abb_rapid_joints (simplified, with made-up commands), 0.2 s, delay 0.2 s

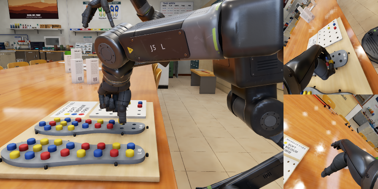R joints 112 27 -64 86 -113 102 -129, 583 -117 323, 0 0 -100, 100 0 0, 96, tips 15 -12 123, 21 106 124, 4 106 125, -13 107 122, -28 104 102. L joints 90 75 -87 112 110 -56 -45, 431 265 38, 0 0 -100, -29 96 0, 4, tips 17 -32 107, 18 -60 108, 7 -44 65, -10 -43 58, -21 -41 52. Torso joints 180. Camera 346 770 230, 6 -97 -22, -100 -6 1
T_ROB_R: MoveAbsJ [112.1,26.7,-63.9,85.6,-113.2,101.9,-128.6], v10, fine, tool0;
T_ROB_R: g_MoveTo 96.0;
T_ROB_R: Set_thumb [14.9,-11.9,123.1];
T_ROB_R: Set_index [21.1,105.6,124.2];
T_ROB_R: Set_middle [3.9,106.2,125.3];
T_ROB_R: Set_ring [-12.6,106.7,121.6];
T_ROB_R: Set_little [-28.2,104.3,102.2];
T_ROB_L: MoveAbsJ [89.6,74.8,-87.1,111.9,110.1,-56.0,-45.0], v10, fine, tool0;
T_ROB_L: g_MoveTo 4.4;
T_ROB_L: Set_thumb [17.0,-32.5,106.6];
T_ROB_L: Set_index [18.1,-59.8,108.2];
T_ROB_L: Set_middle [6.6,-44.0,65.1];
T_ROB_L: Set_ring [-10.0,-42.6,57.5];
T_ROB_L: Set_little [-21.4,-41.4,52.0];
Set_torso [180.4];

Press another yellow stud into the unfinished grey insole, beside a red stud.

T_ROB_L: MoveAbsJ [89.3,74.7,-87.2,111.7,110.0,-55.7,-45.2], v10, fine, tool0;
T_ROB_L: g_MoveTo 0.0;
T_ROB_L: Set_thumb [16.9,-34.5,105.5];
T_ROB_L: Set_index [18.9,-55.5,106.2];
T_ROB_L: Set_middle [6.6,-44.0,65.2];
T_ROB_L: Set_ring [-9.7,-42.4,57.1];
T_ROB_L: Set_little [-21.4,-41.7,51.7];
